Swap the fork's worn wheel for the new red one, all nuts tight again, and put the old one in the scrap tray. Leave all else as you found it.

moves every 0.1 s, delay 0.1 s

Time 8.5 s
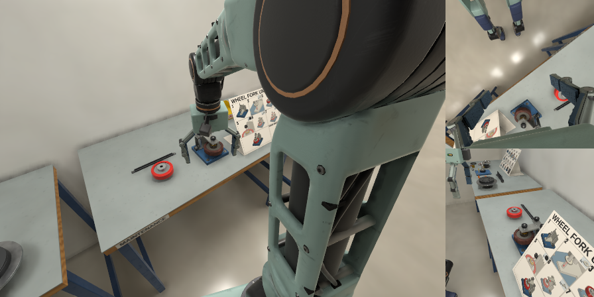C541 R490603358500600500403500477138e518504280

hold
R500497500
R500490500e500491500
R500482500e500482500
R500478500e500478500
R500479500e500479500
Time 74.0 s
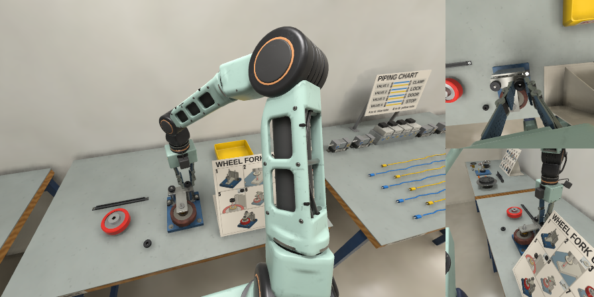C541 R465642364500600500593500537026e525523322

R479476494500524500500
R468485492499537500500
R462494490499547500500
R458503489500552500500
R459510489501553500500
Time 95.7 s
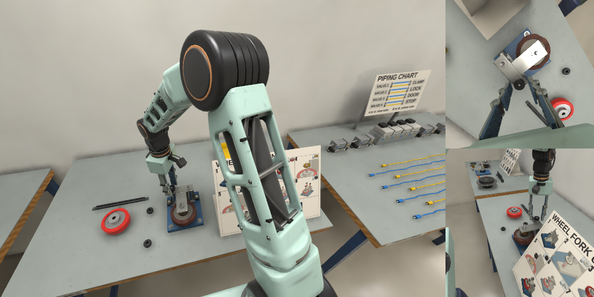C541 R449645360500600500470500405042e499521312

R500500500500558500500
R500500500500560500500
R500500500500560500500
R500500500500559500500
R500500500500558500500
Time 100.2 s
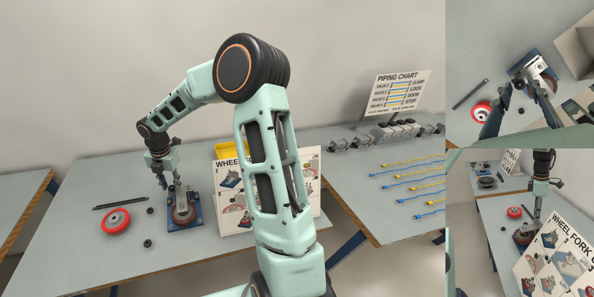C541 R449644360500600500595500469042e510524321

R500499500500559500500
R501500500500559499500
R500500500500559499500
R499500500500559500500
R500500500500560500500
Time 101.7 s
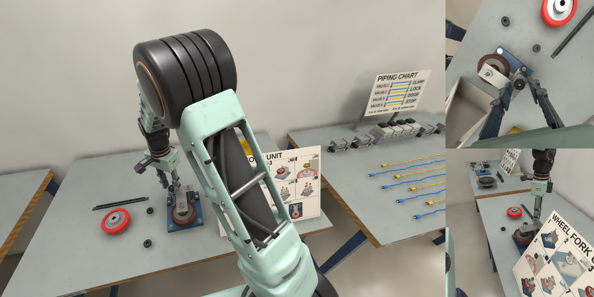C541 R449644360499600500414499550042e488520303

R500500500500558500500
R500500500500559500500
R500500500500551500473
R500500500500509500500
R500500500500465500500
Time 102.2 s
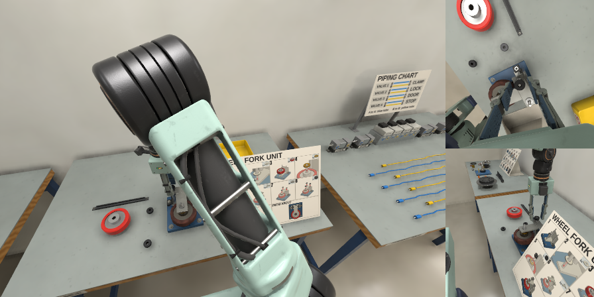C541 R449644360499600500504500600042e481522298

R501500501500444500500
R500500500500440500500
R500500500500440500500
R500500500500441500500
R500499500500440500500
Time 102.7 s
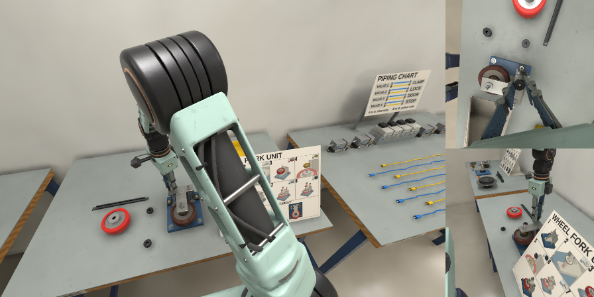C541 R449644360500600500424500564026e487520302

R500500500500441500500
R500500500500441500500
R500500500500441500500
R500499500500441500500
R500499500500441500500
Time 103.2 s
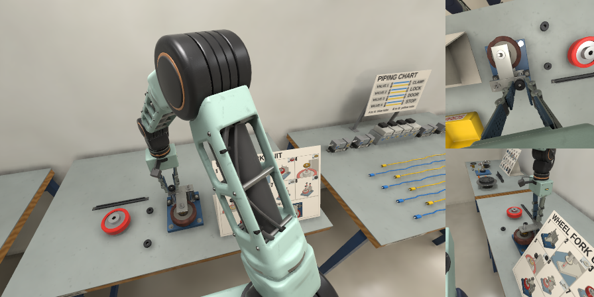C541 R449644360500600500409500459026e494520308

R500499500500440500500
R500499500500441500500
R499499500500441500500
R499499500500441500500
R499499500500441501500
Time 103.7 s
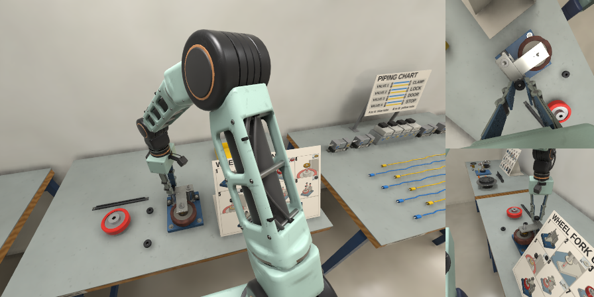C541 R449644360500600500498500400026e501521314

R499499500500441501500
R499498500500441500500
R500498500500441500500
R500497500500441501500
R500498499500441500500
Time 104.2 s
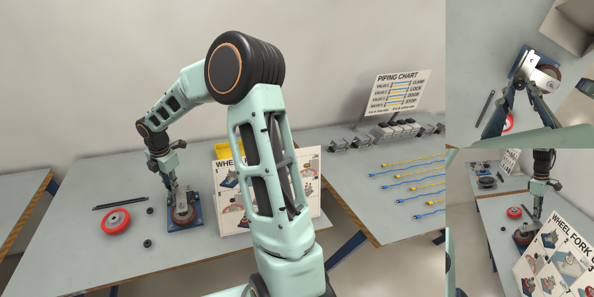C541 R449644360500600500589500454026e509523320

R500499500500441500500
R500500500499445500500
R500499500499466500500
R500500500500487500500
hold
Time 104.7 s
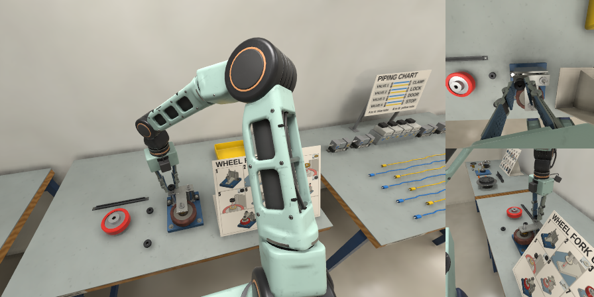C541 R449643360500600500588500547026e515527326

hold
hold
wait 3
R500501500
hold
hold
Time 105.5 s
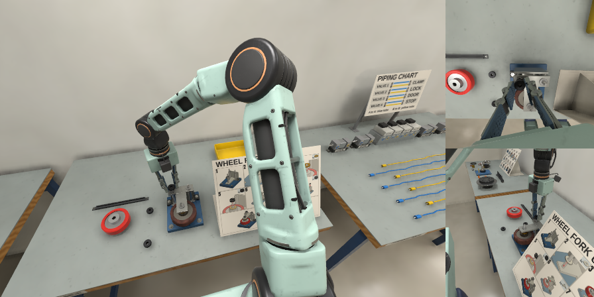C541 R449643360500600500588500548026e515527326

hold
R500491499
R499482498500503500500
R493480492500513500500
R486483484500524500500
R480492478500537500500
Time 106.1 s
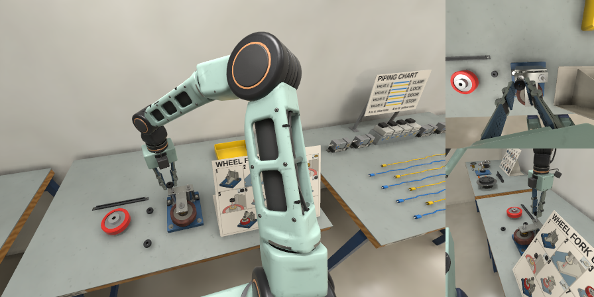C541 R448638359500600500592500540026e515524323

R478500475500548500500
R478508476500552500500
R479513477500554500500
R481518479500553500500
R483522481500553500500
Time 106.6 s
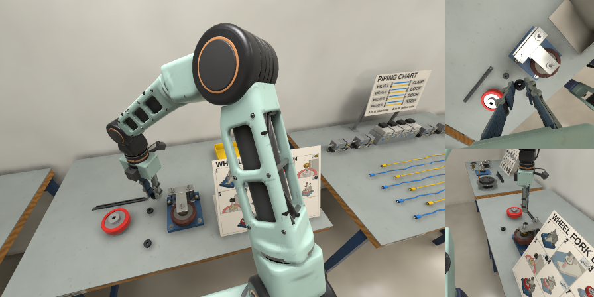C541 R437639346500600500590500456026e503521314

R486526483500554501500
R488528485500554501500
R490530488500554500500
R492531491500554500500
R494533494500552500500
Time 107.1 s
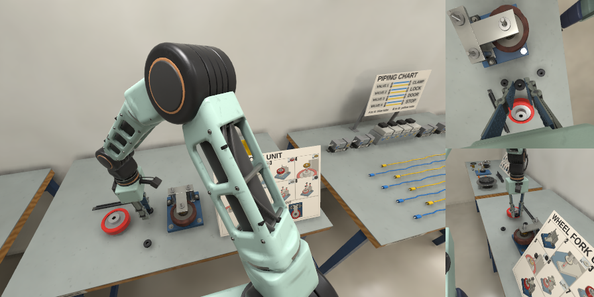C541 R429653338500600500511500401026e488524310

R497533496500546500500
R498529498501532500500
R499525499501518501500
R500518500500508501500
R501511500500503500516
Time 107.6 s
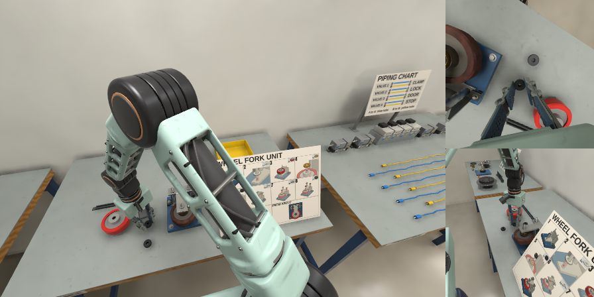C541 R427670336500600500443500418026e476532308

R500504500
hold
hold
hold
hold
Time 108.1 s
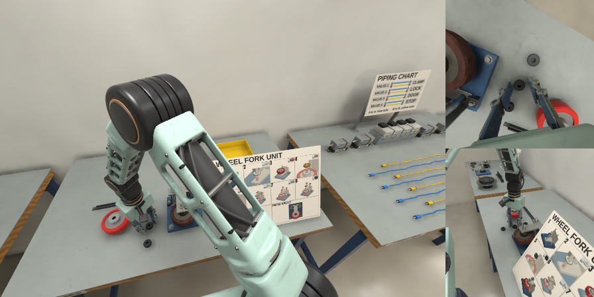C541 R427673336500600500441500419042e474533309

R500491500500500500513
R500481500
R502468500500503500500
R504459501500508500500
R508450505500514500500
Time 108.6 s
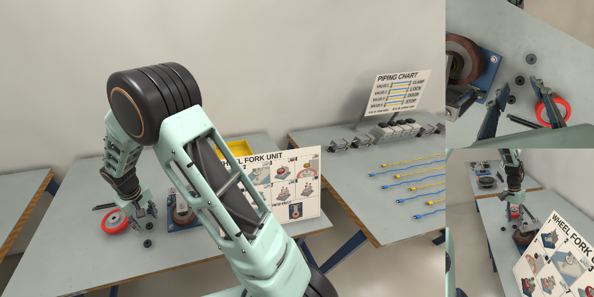C541 R428662336500600500438500421055e478529306

R514444509499518500500
R523445513499520500500
R531453518500521499500
R539466522500521499500
R544480525499521500500
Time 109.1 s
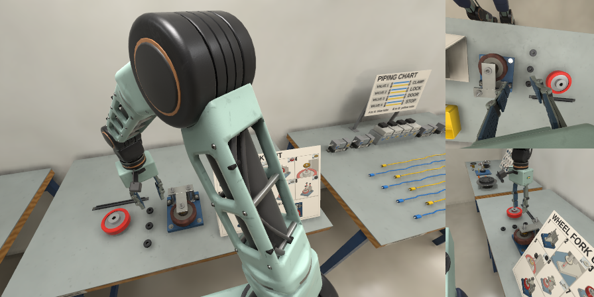C541 R439635342499600501415500447055e493515297

R543498525499520500500
R536512522500518499500
R524522515500512499500
R515527508500507499500
R507528502
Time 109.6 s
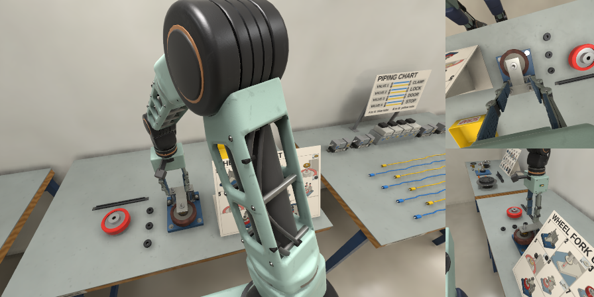C541 R459640353500600500403499477055e499514299

R501524500
R500518499
R500512500
R500506500
R500503500
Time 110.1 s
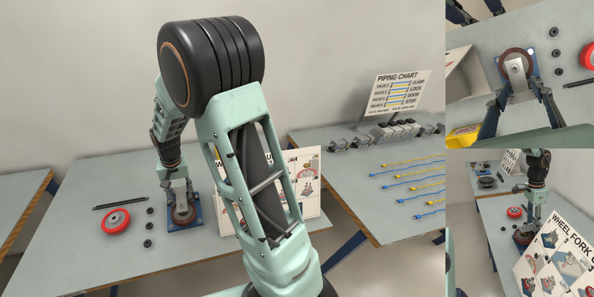C541 R459649353500600500403500477055e496517303

hold
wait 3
R500500500500500500473
hold
hold
hold
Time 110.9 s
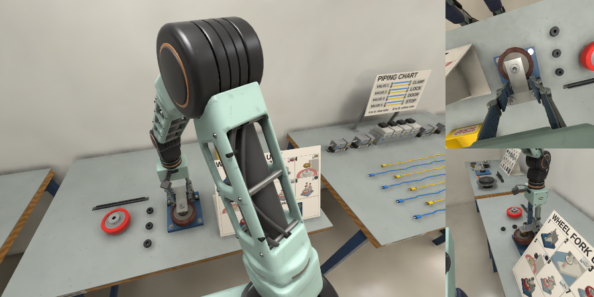C541 R459649353500600500403500477048e496517303

hold
hold
hold
hold
R500495500
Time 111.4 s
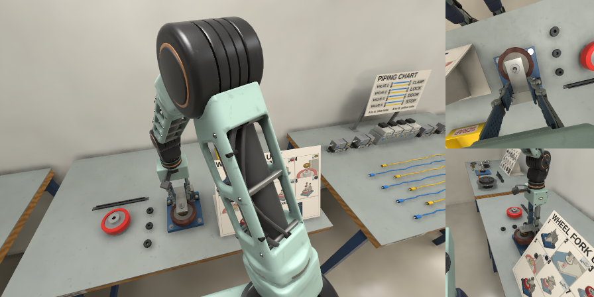C541 R459649353500600500403500477039e496517303

R500490500
R500486501
R500485501
R500486500
R500487500
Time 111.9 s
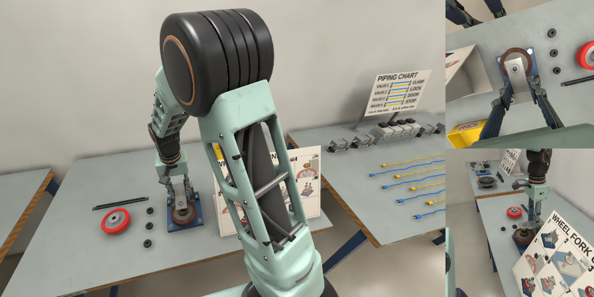C541 R459643353500600500403500477039e498515301

R500486501
R499485504
R495484514
R490483527
R486488540
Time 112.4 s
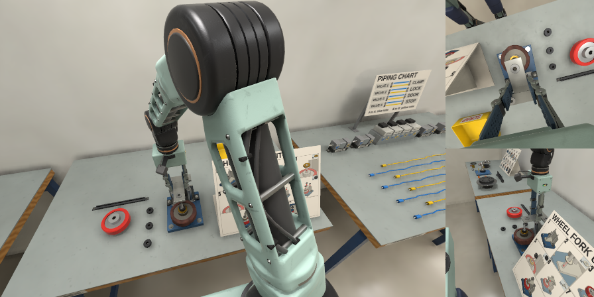C541 R458635358500600500403500477039e500513299

R483495549
R481506554
R481517554
R483530549
R486540542
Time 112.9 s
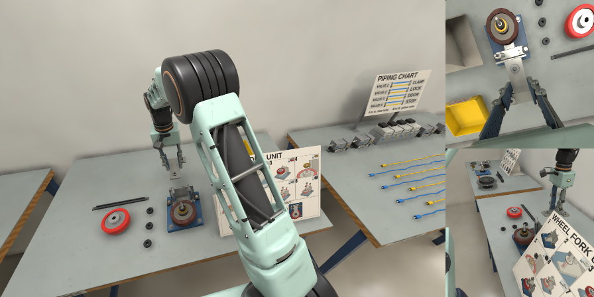C541 R448638385501600499403500477039e491527316

R489546531
R492549521
R495546512
R497540506
R498532503
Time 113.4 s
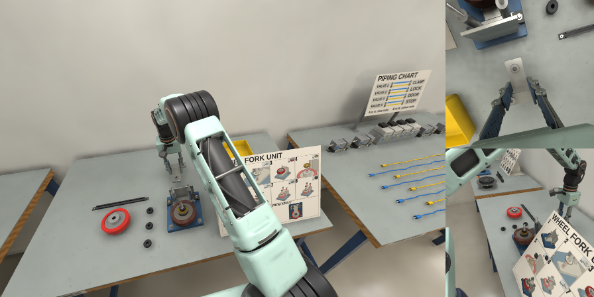C541 R444664398500600499403500477039e483552332

R499525501
R499516500
R500510500500500501516
R500505500
hold
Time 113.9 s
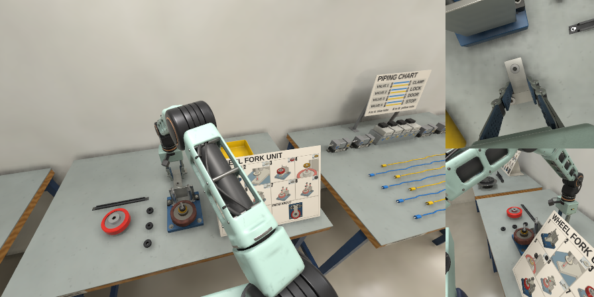C541 R443673398500600500403499477039e482557334

hold
hold
hold
hold
hold
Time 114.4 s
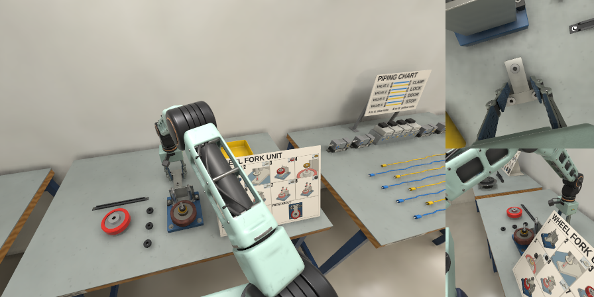C541 R443673398499600500403499477055e482557334

hold
hold
R500491500500500500493
R501481499
R501470497
R503462492
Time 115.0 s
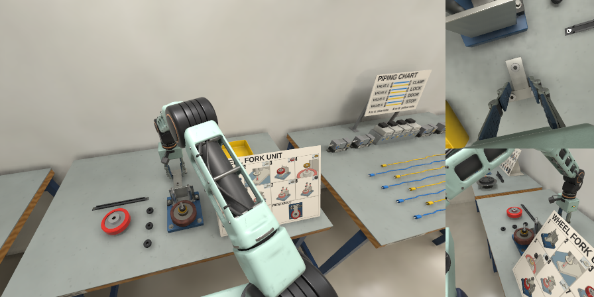C541 R444668398499600500403499477048e483554333

R505454483
R509451472
R513456462
R516461454
R517470449499500499500
